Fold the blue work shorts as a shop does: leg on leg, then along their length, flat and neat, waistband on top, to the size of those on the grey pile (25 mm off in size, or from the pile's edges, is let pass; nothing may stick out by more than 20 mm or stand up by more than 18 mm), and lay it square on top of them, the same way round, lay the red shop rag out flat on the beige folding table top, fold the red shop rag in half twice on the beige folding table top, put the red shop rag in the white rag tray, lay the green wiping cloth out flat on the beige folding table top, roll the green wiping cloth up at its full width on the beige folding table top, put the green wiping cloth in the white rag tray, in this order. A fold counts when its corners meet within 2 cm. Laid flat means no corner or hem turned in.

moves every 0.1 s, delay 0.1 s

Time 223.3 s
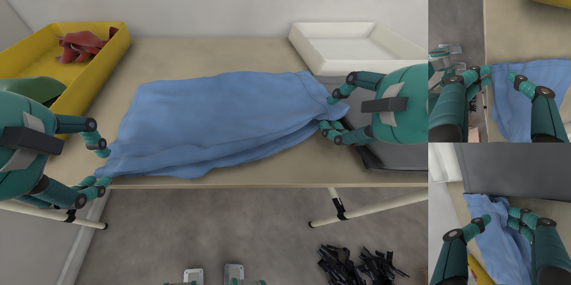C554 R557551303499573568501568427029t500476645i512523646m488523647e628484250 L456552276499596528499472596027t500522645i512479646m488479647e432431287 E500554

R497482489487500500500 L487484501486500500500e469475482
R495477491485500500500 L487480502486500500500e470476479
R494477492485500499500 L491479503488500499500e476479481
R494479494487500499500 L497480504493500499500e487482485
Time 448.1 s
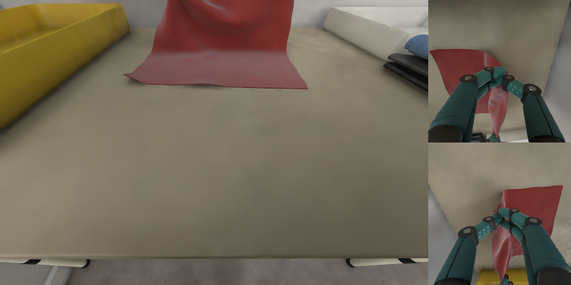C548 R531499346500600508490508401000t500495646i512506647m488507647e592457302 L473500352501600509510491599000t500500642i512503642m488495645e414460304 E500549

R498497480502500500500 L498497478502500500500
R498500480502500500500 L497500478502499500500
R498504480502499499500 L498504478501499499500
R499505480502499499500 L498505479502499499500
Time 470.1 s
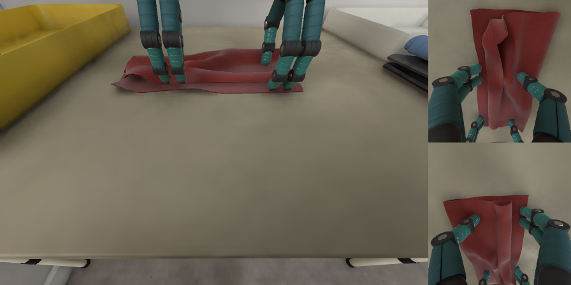C548 R524526315499600501504501400070t500456646i512543646m488543646e597473298 L485523314500600501495499600068t500543645i512458647m488458647e411470301 E500549

Li500498500
hold
hold
L497494501500500501500t500494500i500505500m500505500
Ri500499500 L494487501499500503500
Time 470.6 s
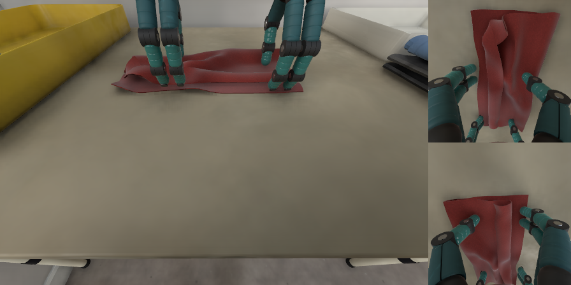C548 R524525315499600501504501400070t500456646i512543647m488543647e597473298 L484522314500600501495499600079t500548645i512452647m488452647e411470301 E500549

Ri500499500 L490485500499500504500i500505500m500505500
Ri500499500 L485487500499500505500i500502500m500502500
Ri500500501 L479491500499500506500t500491500i500507500m500507500
L476497499500500506500t500497500i500503500m500503500e488486497
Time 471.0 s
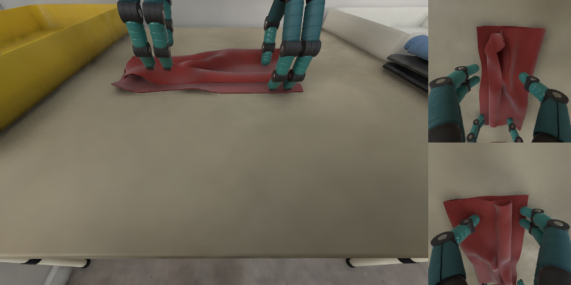C548 R524525315499600501504501400070t500456646i512543647m488543647e597473298 L480517314495600500495500600069t500543645i512457647m488457647e409466301 E500549

L474501498500500506500t500501500i500501500m500501500e486482495
Ri500499500 L474501498500500506500
Ri500500499 L478500499500500505500
Ri500500499m500499500 L483501499499500504500
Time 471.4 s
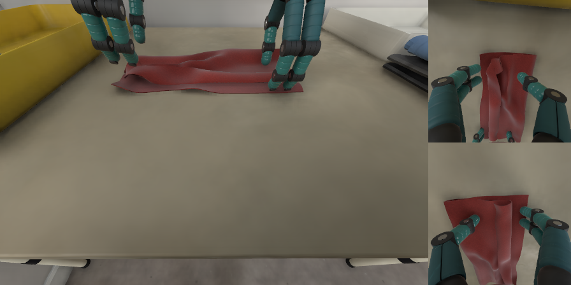C548 R524525315499600501504501400070t500456646i512543647m488543647e597473298 L469516313486599500496499600064t500541645i512460647m488460647e403460299 E500549

L491500500
Ri500500501
hold
L500500500
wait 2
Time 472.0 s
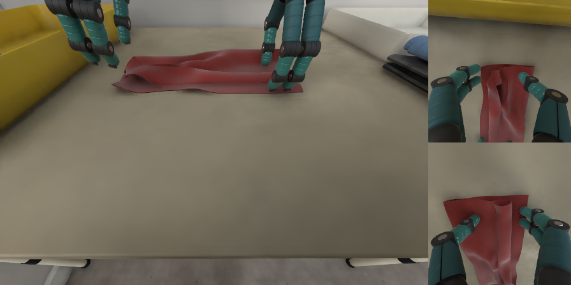C548 R524526315499600501504501400070t500456646i512543646m488543646e597473298 L464516313482598499496500600066t500542645i512459647m488459647e401460298 E500549

L505500503500500499500t500491500i500508500m500508500
L511499506500500498500t500488500i500512500m500512500
L517499509500500497500t500488500i500512500m500512500
L522500511500500496500t500488500i500512500m500512500
Ri500501501 L524500512501500495500t500489500i500512500m500512500
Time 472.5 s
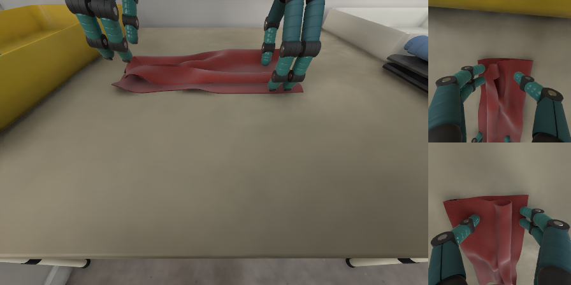C548 R524526315499600501504501400070t500456646i512543647m488543646e597473298 L468516315485599499496500600046t500532645i512469647m488469647e404460299 E500549

Rm500500501 L525500511501500495500t500489500i500512500m500512500
L526500511500501495500t500498499i500503499m500503499
L527500512500501495500t500491498i500507498m500508498
L529501513501500496500t500498500i500501500m500501500
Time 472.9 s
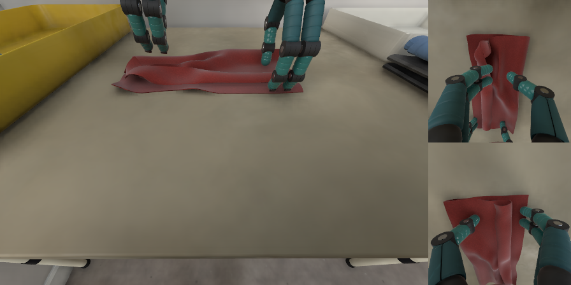C548 R524526315499600501504501400070t500456646i512543647m488543647e597473298 L479516320492600500496500600023t500521645i512481647m488481647e411462303 E500549

L530503514t500492499i500507499m500507499e526500508
L531506513500500499500t500500501i500501501m500501501
Ri500501500m500499500 L529508512t500496499i500503499m500504499
L521511508t500489496i500508497m500509497
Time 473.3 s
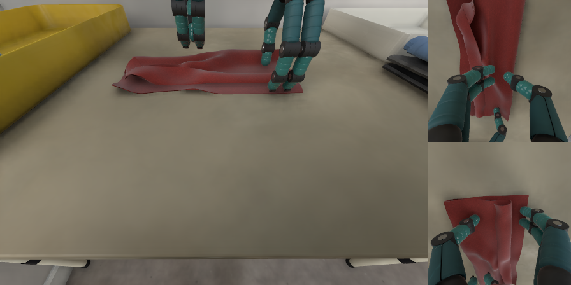C549 R521528316499600501503501400070t500456646i512543647m488543647e594475298 L490520327496600500497500600013t500515644i512485646m488485646e420466308 E500549

L512512504t500501501i500500501m500499501
L504514502t500504502
Ri500501500 L501514501
Rm500499500 L500509500
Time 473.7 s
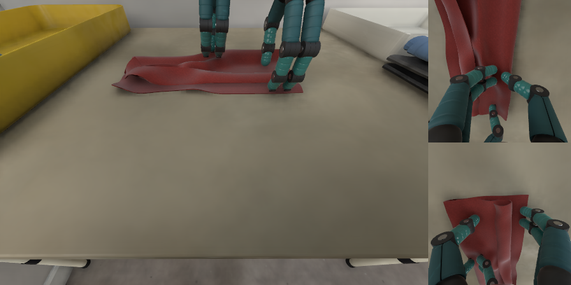C549 R521528316499600501503501400070t500456646i512543647m488543647e594475298 L496525330496600500497500600010t500513644i512487646m488487646e426469309 E500549

Rm500499499 Li500499500m500499500
Li500499500
Ri500501500 Lt500502501
hold
Rm500501500
L500501500
Rm500501501 L500502500t500501500
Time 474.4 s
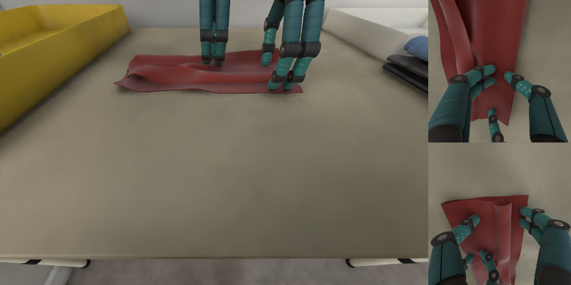C549 R521528316499600501503501400070t500456646i512543646m488542646e594476298 L496527330496600500497500600016t500517646i512484647m488484647e426470309 E500549

L499503501
L500503501
L500502500
L500502500
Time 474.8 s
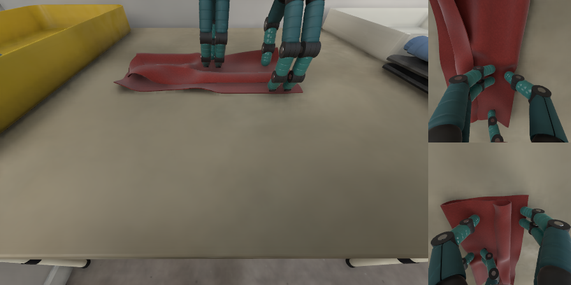C549 R521528316499600501503501400070t500456646i512543646m488543647e594476298 L496528330496600500497500600016t500517646i512484647m488484647e426470309 E500549

hold
L500503500
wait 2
R501502500503500500500i500500501
R501503499506500500500
R501504498508500499500m500501500
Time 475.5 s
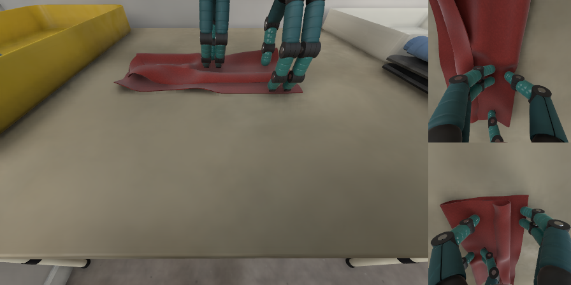C549 R521528316499600502503502400070t500456646i512543646m488543647e594475298 L496528330496600500497500600016t500517645i512484647m488484646e426470309 E500549

R501506497508500499500 Lm500499501
R502507495506500499500
R503508493m500502501 Lt500499500
R504508490m500504501 Lt500499500
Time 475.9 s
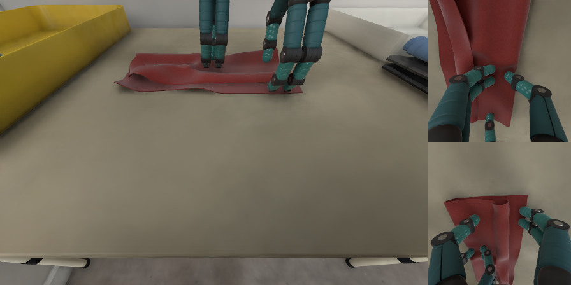C549 R525528312500599511503511401068t500456646i512541646m488541646e599475293 L500528326496600501498499600016t500517645i512484647m488485646e430470306 E500549

R505508488i500505501 Lt500499500
R504508488i500508501m500508501 Lt500501500
R503509488i500509501m500509501
R503509488i500511501m500511501 Lm500498501
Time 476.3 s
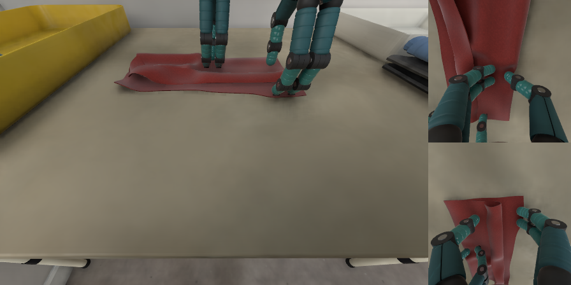C549 R522528311500599512503512401064t500456646i512537646m488538646e596476296 L496528330496600500497500600015t500517645i512484647m488484646e426470309 E500549

R503509487i500512501m500512501
R503509487i500514501m500513501
R503509487i500514501m500515501 Lt500500501
R503509487i500515501m500516501
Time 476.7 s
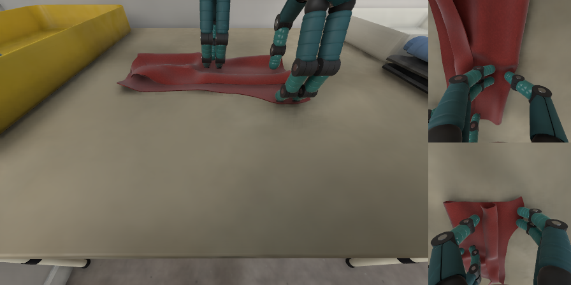C549 R522528307499599512503512401064t500456646i512538646m488537646e597476296 L496528330497600500497500600016t500517645i512484647m488483647e426470309 E500549

R503509488i500515501m500517501
R503509490i500516501m500518501 Lm500501500
R503509491i500517502m500519501 Lm500502500
Rm500520501
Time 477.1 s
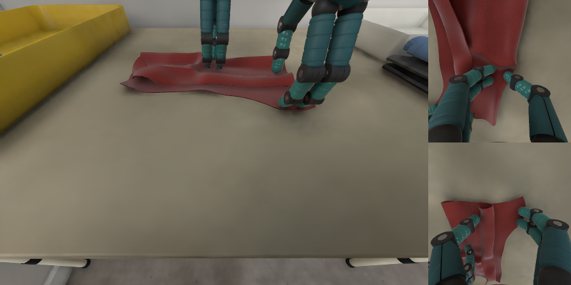C549 R522528304499599512503512401066t500456646i512540646m488538646e597476296 L496528329497600500497500600015t500515645i512484647m488482647e426470309 E500549

R502510495i500516501m500520500 Lt500502500m500503500
Rm500520500
Ri500515500 Lt500503500m500504500
Rm500520499
hold
Lm500504499
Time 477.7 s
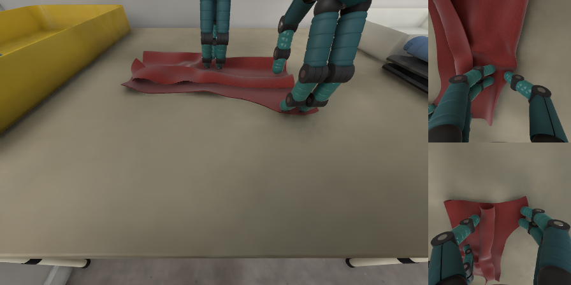C549 R522527303499599512503512401070t500456646i512544646m488542647e597476296 L496528329497600500497500600016t500517645i512484647m488483647e426470309 E500549

Ri500513501m500519499 Lm500504499
Ri500512501
Ri500511501 Lt500500501
Ri500509501m500515499 Lt500499500
Rm500514499
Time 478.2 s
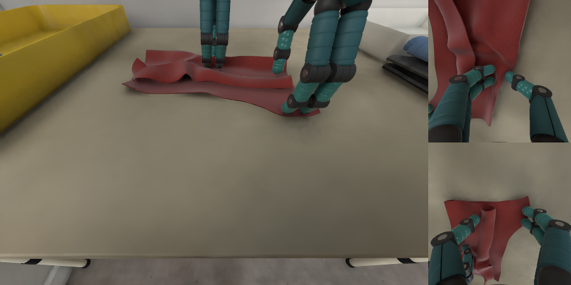C549 R522527303499599511503511401073t500456646i512547647m488546647e597476296 L496528329497600500497500600016t500518646i512484647m488484646e426470309 E500549

Ri500508501m500513499
R503510497i500507501
R503509498m500512499
R503509500i500506501m500510500
R503508501m500508500
R504507502i500504501m500506500
R504506502i500503501m500504500 Lm500501500
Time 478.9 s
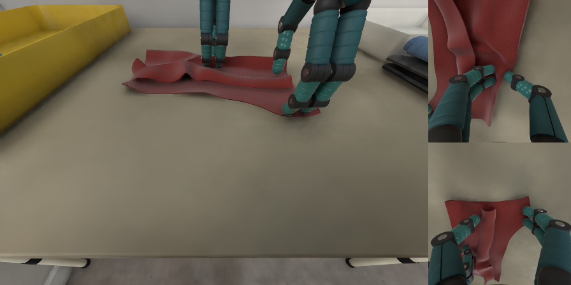C549 R522527303500599511503511401075t500456646i512547647m488550646e597476296 L496528330496600500497500600016t500517646i512484647m488485646e426470309 E500549

R503506502i500501501m500502500
Ri500500501m500501500
Ri500498501m500499501
Ri500496501m500498501
Ri500495501m500497501
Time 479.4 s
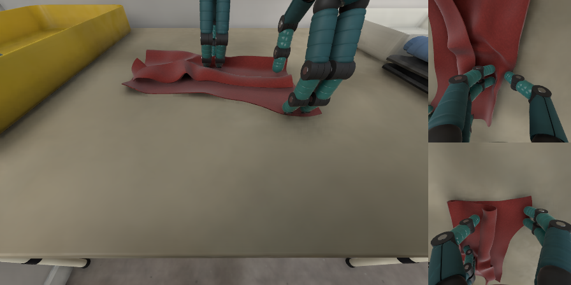C549 R526527300500599511502511401075t500456646i512549647m488549647e601476292 L500528326496600500498500600016t500517646i512484647m488485646e430470306 E500549

Ri500495500m500497500
Ri500495500m500497500 Lm500500501
Ri500495500m500497500
R502505502i500496501m500498500
R501503504m500498501
R501502506i500497501m500498501
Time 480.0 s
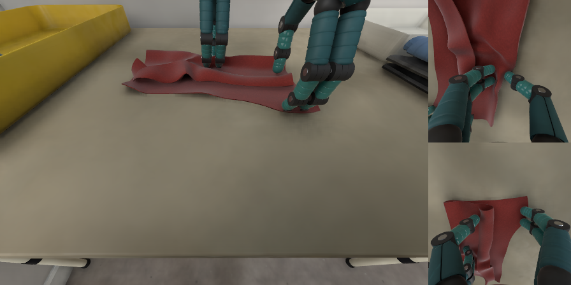C549 R527527300500599511503511401070t500456646i512543647m488544646e601476292 L500528326496600500498500600016t500517645i512484647m488485647e430470306 E500549

R500502507 Lm500499500
R500502509
R499501510
R499501511i500501500
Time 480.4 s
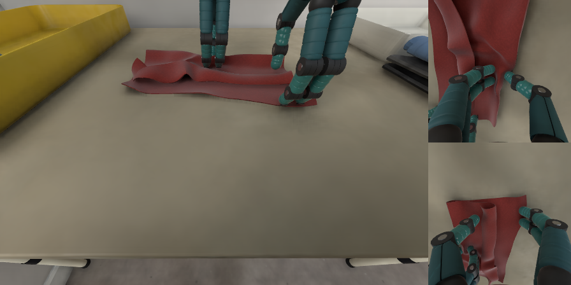C549 R523527307500599512503512401069t500456646i512541647m488543647e597476296 L496528330496600500497500600016t500517645i512484647m488485646e426470309 E500549

R499501511 Lm500499501
R499501511
R499501510
R499501510i500501499m500500499
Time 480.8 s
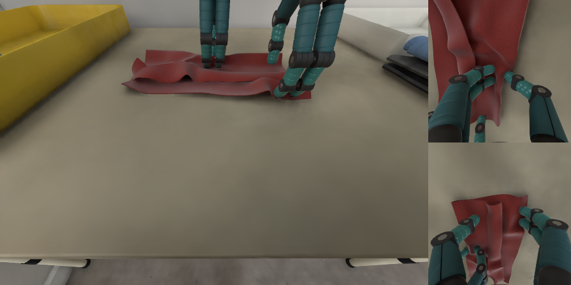C549 R522527312500599512503512401069t500456646i512542647m488543647e596475296 L496528330496600500497500600016t500517645i512484647m488485646e426470309 E500549

R498500510
R498500509
R499501506
R500501504 Lm500498501
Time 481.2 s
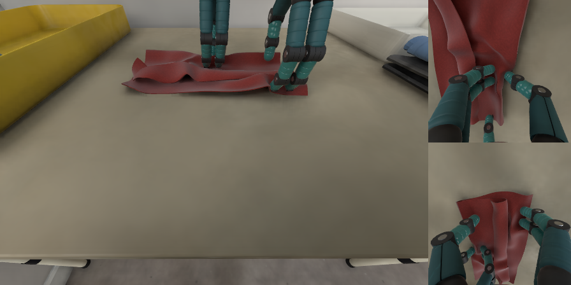C549 R522527315500599512503512401070t500456646i512543646m488543646e595475297 L496528330496600500497500600016t500517645i512484647m488485646e426470309 E500549

hold
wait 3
R500501500
R500502499
R500502497 Li500500499
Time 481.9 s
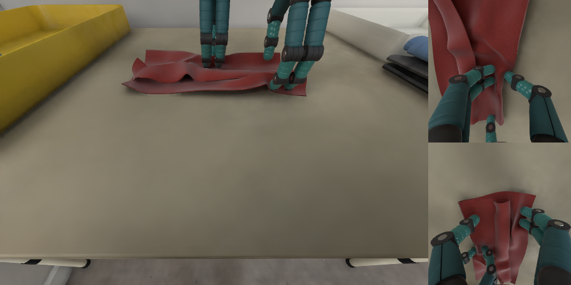C549 R522527316500599513503513401070t500456646i512543646m488543646e595475297 L496528330496600500497500600016t500517645i512484647m488484646e426470309 E500549

R500502496i500500501m500500501
R500502496i500501501m500501501
R500502496 Li500500501
R500502496 Li500500501
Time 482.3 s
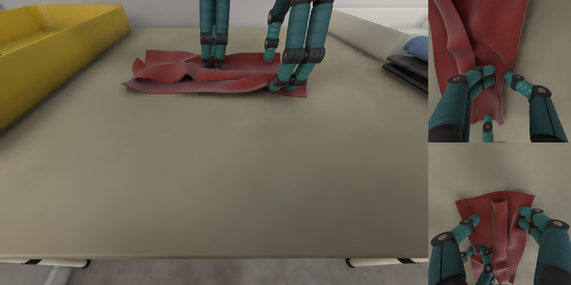C549 R522527314500599513503513401068t500456646i512541647m488541646e595475297 L496528330496600500497500600016t500517645i512484646m488484646e426470309 E500549

R501502496m500503501
R501502497i500503501 Lm500498502
Ri500503500
R500502499m500503500
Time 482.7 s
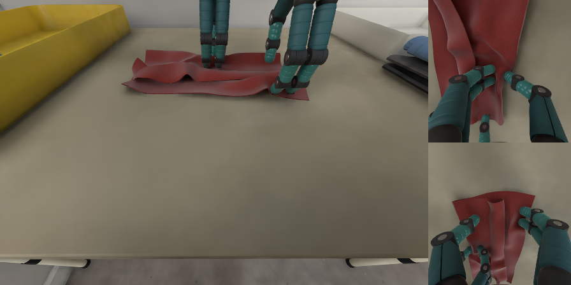C549 R522527313500599512503512401069t500456646i512542647m488542647e595475297 L496528330496600500497500600016t500517645i512484647m488485647e426470309 E500549

Lm500497501
Ri500502500m500503500
hold
R500500500
R500500501498500500500
R500500501496500500500i500501500m500502500
R500499501493500501500i500499500m500500499
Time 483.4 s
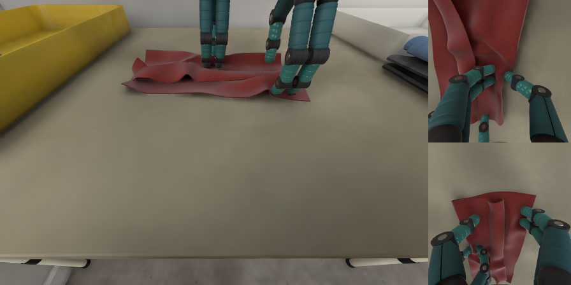C549 R522527313500599511503511401071t500456646i512544647m488544647e595475297 L496528330496600500497500600016t500517645i512484647m488484647e426470309 E500549

R500499502490500501500m500499500
R501499502488500500500m500498500
R501499502487500500500
R501500500490500500500
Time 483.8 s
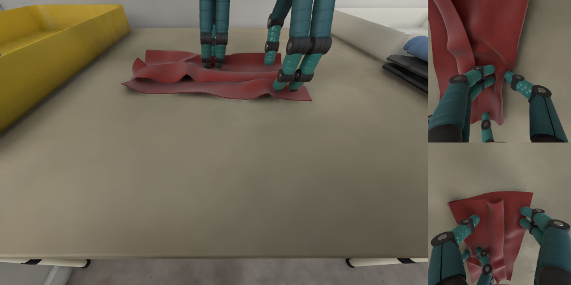C549 R522527313499600497503497400071t500456646i512544647m488544647e594475298 L496528330496600500497500600016t500517645i512484647m488484647e426470309 E500549

R500502497495500500500
R500502495
R501502494
R501501495
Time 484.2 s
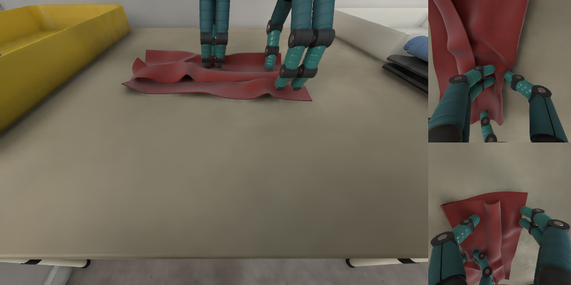C549 R522527312499599487503487401070t500456646i512544647m488543647e593476298 L496528330496600500497500600016t500517645i512484647m488484647e426470309 E500549

R501501495
R501501494
R500500494
R500500495
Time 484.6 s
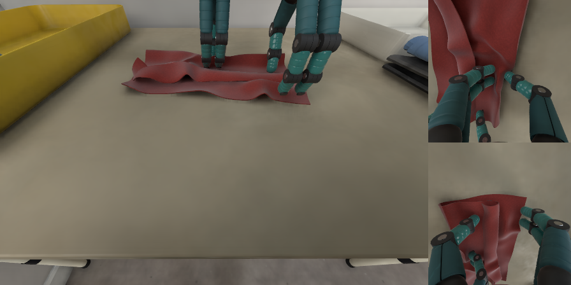C549 R522527309499599487503488401071t500456645i512544647m488543647e595476297 L496528330496600500497500600016t500517645i512484647m488484647e426470309 E500549

R501501495
R501501494
R501500494
R501500495
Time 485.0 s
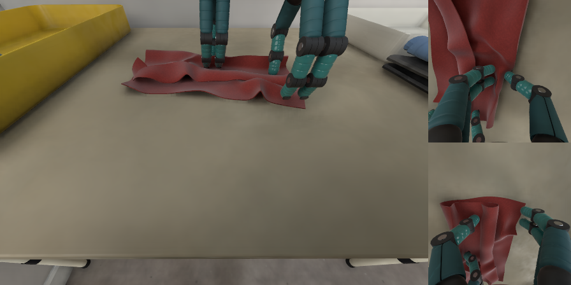C549 R523527307499599488503488401071t500455645i512544647m488543647e595476297 L496528330496600500497500600016t500517645i512484647m488484647e426470309 E500549

R500501495t500501500
R500501495
R500501496
hold
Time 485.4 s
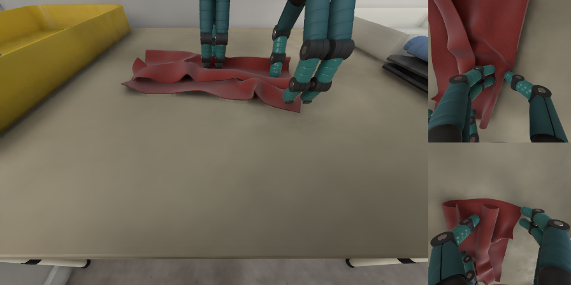C549 R523527304499599488503488401071t500455645i512544647m488543647e596476296 L496528330496600500497500600016t500517645i512484647m488484647e426470309 E500549

R501501499
Rt500502500
hold
hold
R500497501t500507500i500494500m500494500 L498496500t500506500i500494500m500491501
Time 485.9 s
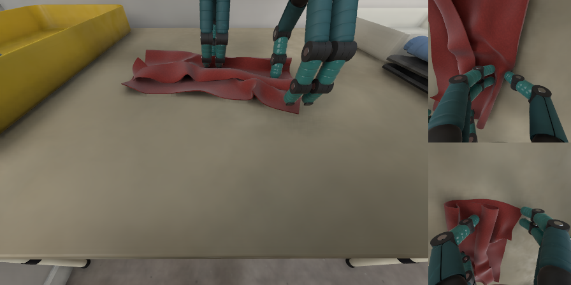C549 R523527304499599488504488401071t500455645i512544647m488543647e596477296 L496528330496600500497500600016t500517645i512484647m488484647e426470309 E500549

R500495502500501500500t500508500i500493500m500493500 L497489500t500512500i500488500m500483501
R500496503501504500500t500504500i500496500m500496500 L494484500m500485500
R500498503502507499500t500502500i500498500m500498500 L488483498500500499500m500494499
R500499503504510499500t500505500i500495500m500495500 L480484493500500498500m500501499
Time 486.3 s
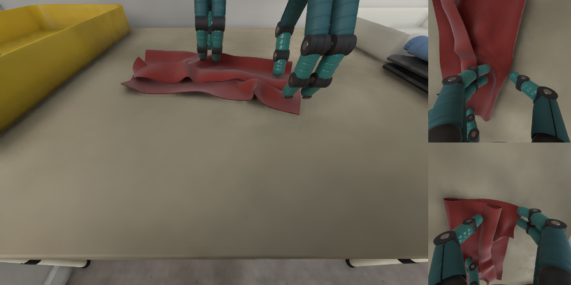C549 R523526305499599489499489401060t500461646i512538647m488538647e596476296 L494523330496600500497500600039t500528646i512474647m488470648e425468309 E500549

R501500503505512499500 L473487489
R502501503504512499500t500505500i500495500m500495500 L470491486499500499500
R501502503503509499500t500504499m500497499 L471494485499499498500
R501502503502505499500t500510498i500492498m500492498 L471496485
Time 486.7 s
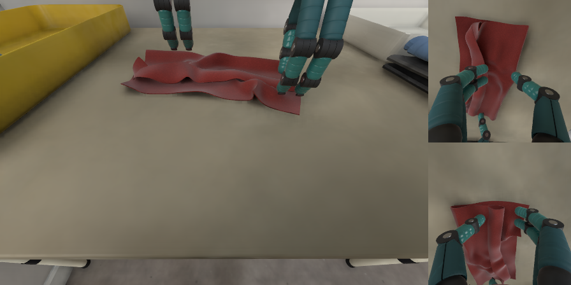C549 R523526306499600495482495402050t500466646i512534647m488533647e597476296 L482518325499600500497500600040t500529646i512472647m488472647e412466306 E500549

R501501502t500503499i500497499m500497499 L472497485500500500500
R501501502t500498501i500499500m500501501 L475499484
R500501501i500502501m500503501 L478500484
Ri500502501 L483500487
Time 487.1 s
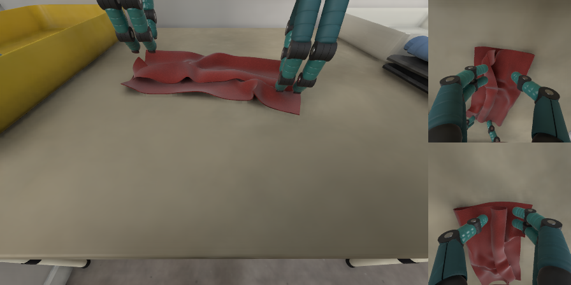C549 R524526307500600496480496402044t500469645i512530646m488530646e597476296 L470517318500600501497499600040t500529646i512472647m488472647e399465300 E500549

L487500491
L493501496
L498501499
hold
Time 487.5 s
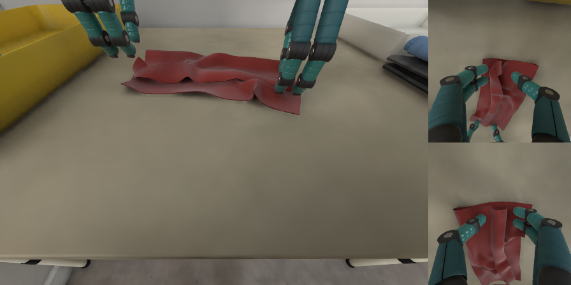C549 R524526307500600496480496402047t500467646i512531647m488532647e597476296 L466517314500600500496500600040t500529646i512472647m488472647e393465297 E500549

hold
R499501500 L499507500499502500500
R499502500 L498515500499504500500
R499503500 L498518500500505500500
R499503500 L499517501500505500500
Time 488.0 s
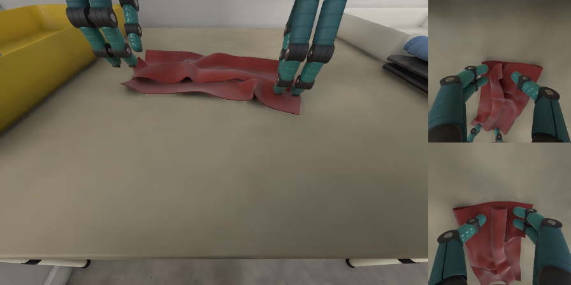C549 R523527307500600496480496402047t500467646i512531647m488532647e596476296 L465521314500600499500501600040t500529646i512472647m488472647e393466297 E500549

L500510501
hold
hold
Rt500505500i500495500m500496500 Lt500496500i500505500m500505500
Rm500495500 Lt500495500
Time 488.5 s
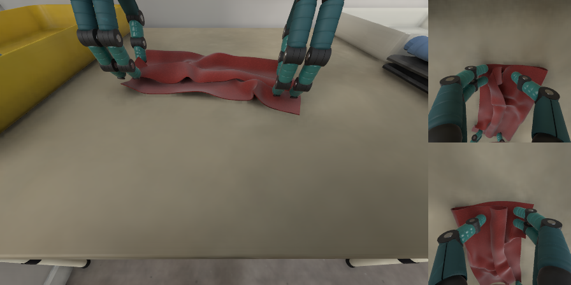C549 R523528307500600496480496402047t500467646i512531647m488532647e596476296 L465525315500600499504501600040t500529646i512472647m488472647e393469296 E500549

Rt500505500i500495500 Lt500495500i500506500m500505500
Rt500506500i500495500m500495500 Lt500495500i500506500m500505500
Rt500506500i500495500m500495500 Lt500495500i500506500m500505500
Rt500506500i500495500m500495500 Lt500495500i500506500m500505500
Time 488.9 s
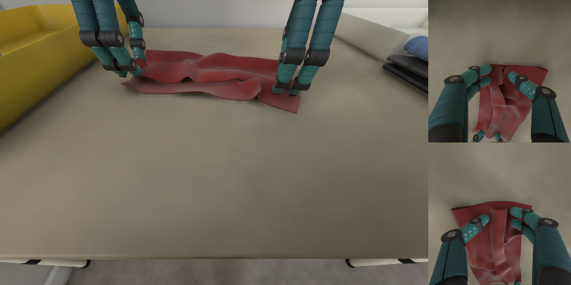C549 R523528307500600496480496402035t500474646i512525647m488526647e596476296 L465525315500600499504501600027t500523645i512479647m488478647e393469296 E500549

Rt500506500i500495500m500495500 Lt500495500i500506500m500505500
Rt500506500i500495500m500495500 Lt500495500i500506500m500505500
Rt500506500i500495500m500495500 Lt500495500i500506500m500505500
Rt500506500i500495500m500495500 Lt500495500i500506500m500505500
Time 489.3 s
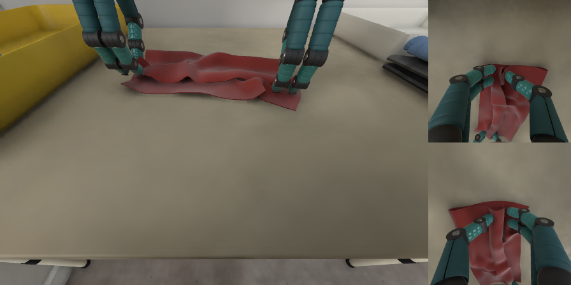C549 R523528307500600496480496402022t500481646i512520647m488521647e596476296 L465525315500600499504501600015t500517645i512486647m488484647e393469296 E500549

Rt500506500i500495500m500495500 Lt500495500i500506500m500505500
Rt500506500i500495500m500495500 Lt500495500i500506500m500505500
Rt500506500i500495500m500495500 Lt500495500i500506500m500506500
Rt500506500i500495500m500495500 Lt500495500i500506500m500506500
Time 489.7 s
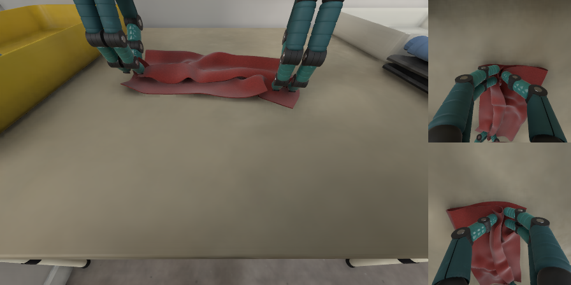C549 R523528307500600496480496402010t500488646i512514647m488516647e596476296 L465525315500600499504501600004t500511645i512492647m488489647e393469296 E500549

Rt500506500i500494500m500494500 Lt500495500i500506500m500506500
Rt500506500i500494500m500494500 Lt500495500i500505500m500506500
Rt500506500i500494500m500494500 Lt500495500i500504499m500506499
Rt500505500i500494500m500494500 Lt500494499m500507499
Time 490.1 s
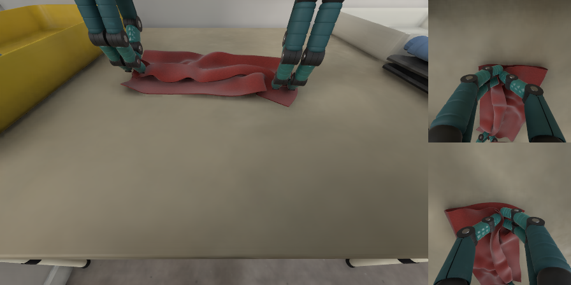C549 R523528307500600496480496402000t500494646i512509647m488510647e596476296 L465525315500600499504501600000t500507646i512498648m488493648e393469296 E500549

Ri500493499m500493499 Lt500491495i500508496m500509496
Rt500503499i500492499m500492499 Lt500483490i500513493m500516492
Rt500503498i500492498m500491498 Lt500476486i500518490m500521489
Rt500510495i500491496m500492496 Lt500477487
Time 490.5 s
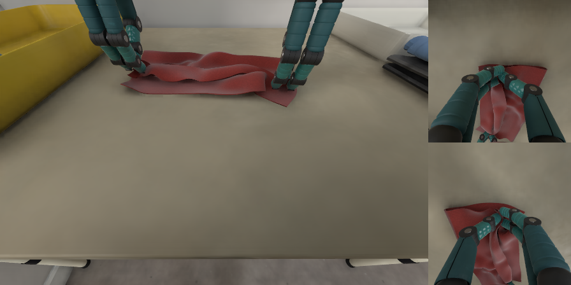C549 R523527307500600496480496402000t500494648i512507649m488508649e596476296 L465525315500600499504501600000t500506646i512501646m488494648e393469296 E500549

Rt500517492i500487494m500488494
Rt500521489i500484492m500485492
Rm500485493
hold
Ri500485492
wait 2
R500496502500499500500 L500497501e500494501
R501491505501497500500 L499493502
